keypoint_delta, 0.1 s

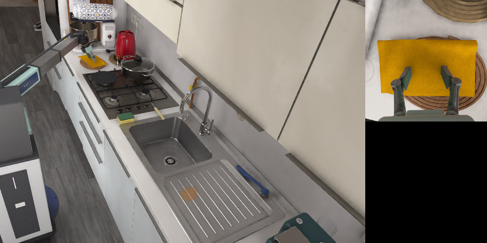R -572 1135 2260, 26 93 27, 72 0 -69, 68. Base. Camera 2044, 9 59 80, 99 -15 0

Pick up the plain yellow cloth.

R501504501518500481481500517
